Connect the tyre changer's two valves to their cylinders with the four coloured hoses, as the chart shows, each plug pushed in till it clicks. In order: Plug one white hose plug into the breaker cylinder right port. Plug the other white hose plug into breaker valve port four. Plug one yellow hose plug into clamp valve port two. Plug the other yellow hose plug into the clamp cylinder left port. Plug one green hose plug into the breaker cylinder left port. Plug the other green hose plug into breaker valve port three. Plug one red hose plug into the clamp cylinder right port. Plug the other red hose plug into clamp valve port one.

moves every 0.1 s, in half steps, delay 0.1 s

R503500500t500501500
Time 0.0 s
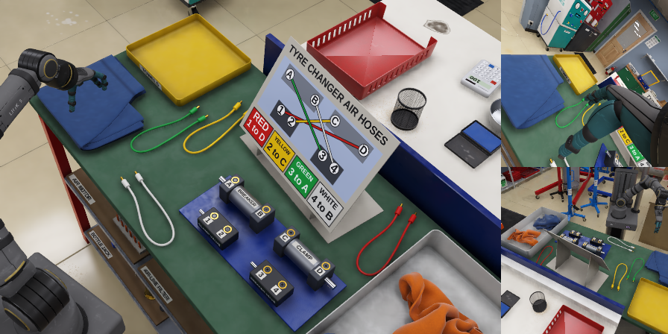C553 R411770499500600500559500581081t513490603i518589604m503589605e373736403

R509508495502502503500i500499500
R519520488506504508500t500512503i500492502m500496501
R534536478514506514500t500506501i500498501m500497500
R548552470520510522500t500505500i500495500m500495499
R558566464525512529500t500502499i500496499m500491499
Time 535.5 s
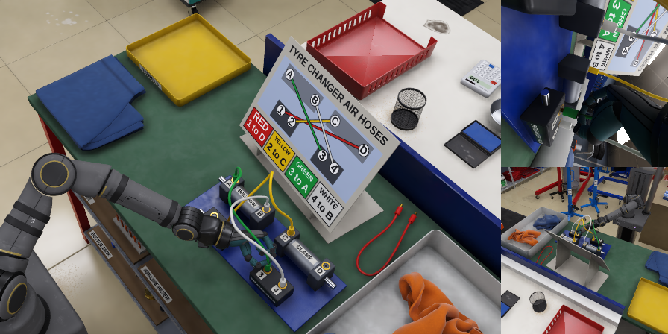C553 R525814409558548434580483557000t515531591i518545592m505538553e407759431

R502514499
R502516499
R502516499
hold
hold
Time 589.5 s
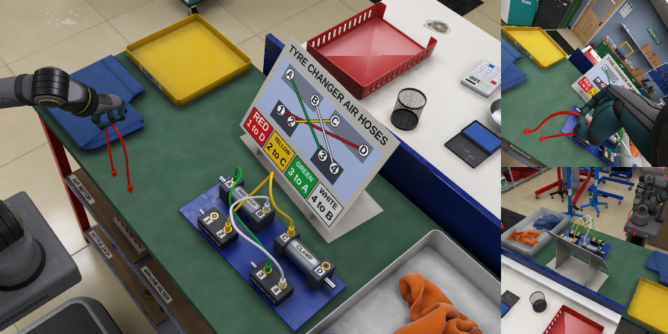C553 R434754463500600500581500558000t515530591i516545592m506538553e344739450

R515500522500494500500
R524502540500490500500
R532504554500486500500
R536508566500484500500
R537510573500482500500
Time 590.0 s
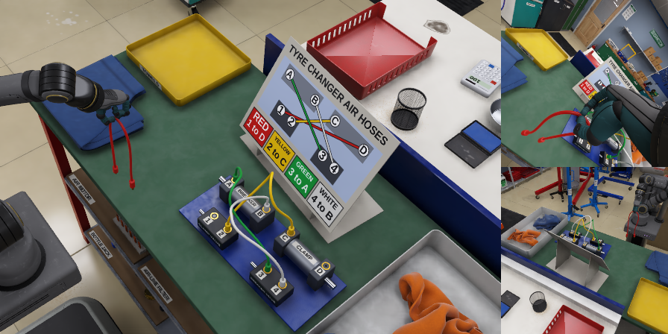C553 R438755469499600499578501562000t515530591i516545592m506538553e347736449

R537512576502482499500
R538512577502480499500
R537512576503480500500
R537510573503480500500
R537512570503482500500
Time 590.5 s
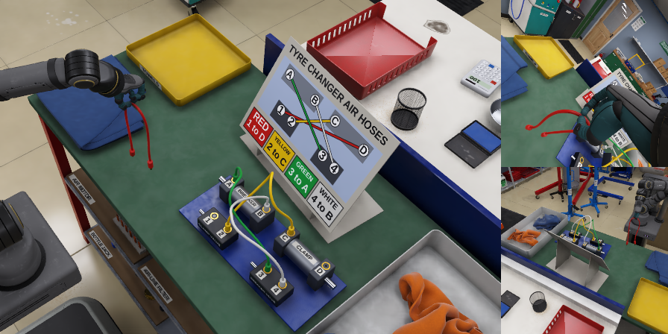C553 R444757483499600499570501572000t515530591i516545592m506538553e356732449

R537514570502484499500
R537516570502488499500
R537518570
R536520568
R536524568
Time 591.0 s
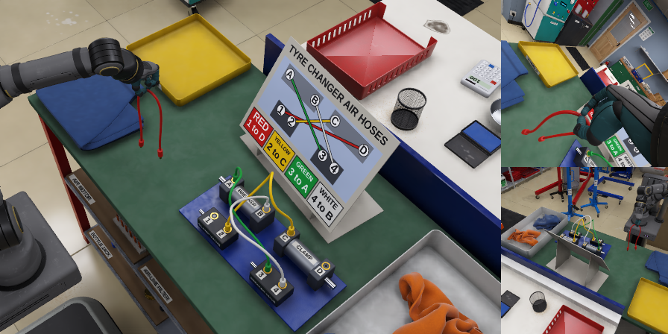C553 R451760496499600499563501578000t515530591i516545592m506538553e364732451

R536526568
R536530568
R536532568
R536532566
R532530556
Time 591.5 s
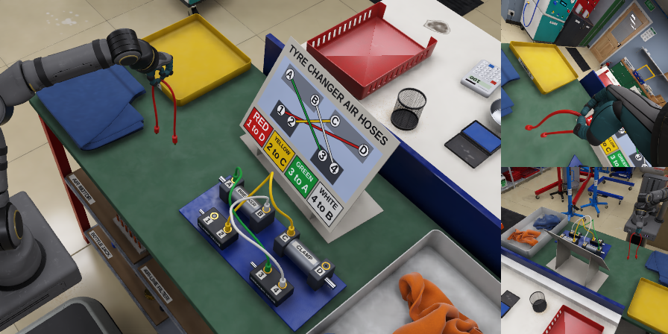C553 R458766511499600499563501578000t515530591i516545592m506538553e375739459

R525528544
R515528522
R504532502
R494540482
R486550470
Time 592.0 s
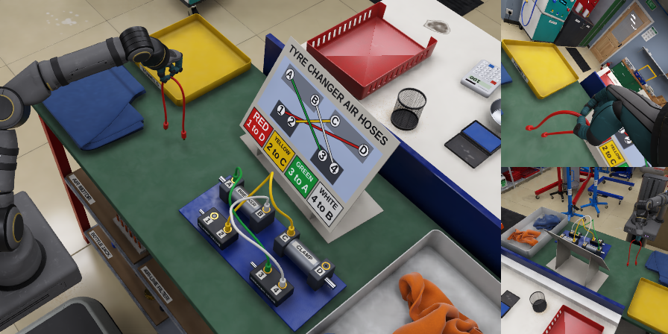C553 R462772517499600500563501578000t515530591i516545592m506538553e378742462

R481556464
R481562459
R478564456e460484485
R478562453
R476558450
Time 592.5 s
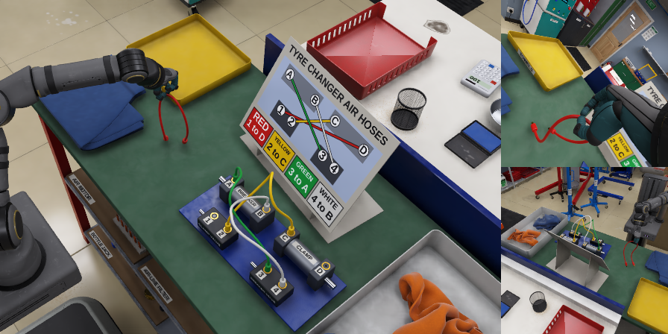C553 R458783510500600500563500578000t515530591i516545592m506538553e370739460

R473556450
R472556451
R473558453
R476558453
R477558455
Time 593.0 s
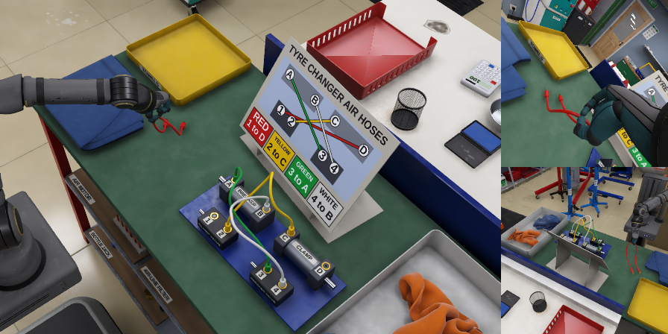C553 R453793502500600500563500578000t515530591i516545592m506538553e364737457

R477558455
R477558455
R477558455
R475560456
R477562455
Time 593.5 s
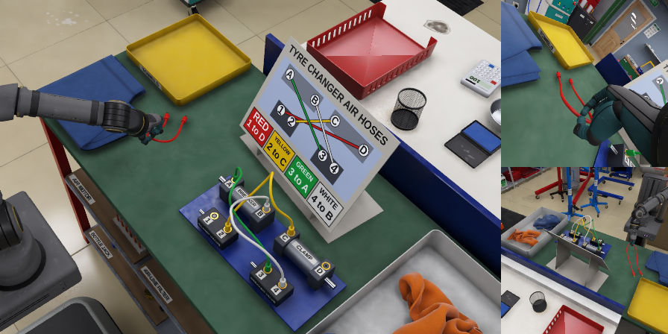C553 R448804493500600500563500578000t515530591i516545592m506538553e361735454

R477564455
R480564455
R479564458e513488484
R481564459
R480564462
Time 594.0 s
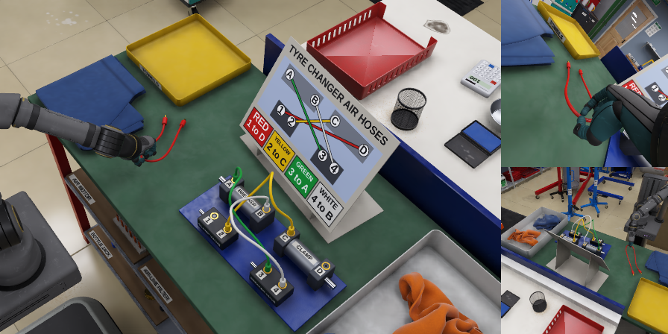C553 R443818484500600500563500578000t515530591i516545592m506538553e363732450

R483566465
R485564468
R490548477
R494528487
hold
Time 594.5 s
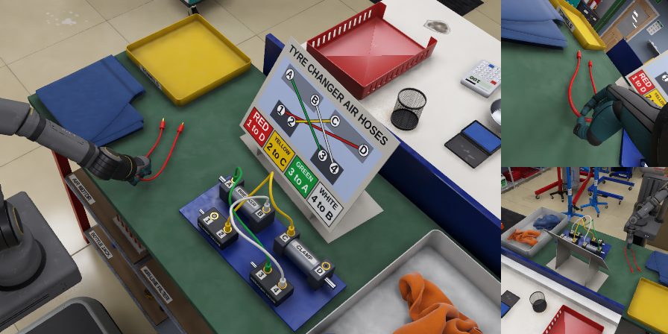C553 R440829478500600500563500578000t515530591i516545592m506538553e366733452

hold
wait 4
R501500502
R500500503
hold
hold
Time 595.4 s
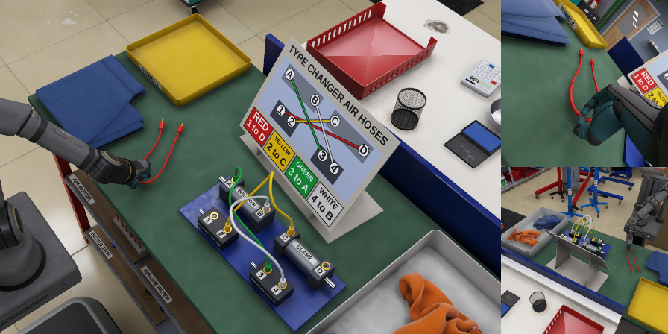C553 R440830478500600500563500578000t515530591i516545592m506538553e366733453

hold
hold
R499510496
R497520492
R497520492
hold
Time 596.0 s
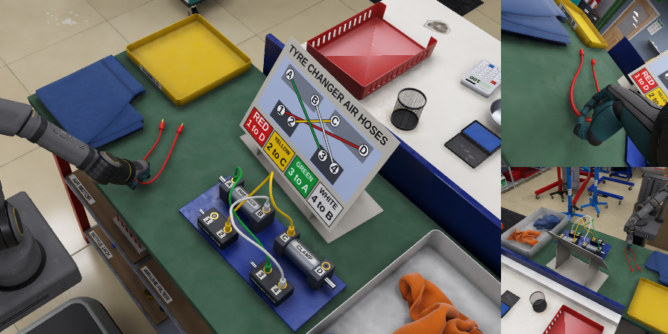C553 R439832478500600500563500578000t515530591i516545592m506538553e366734453

hold
R500502497
hold
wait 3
Rt501507497i501495497
R502502499t500502498i500500498m500499504
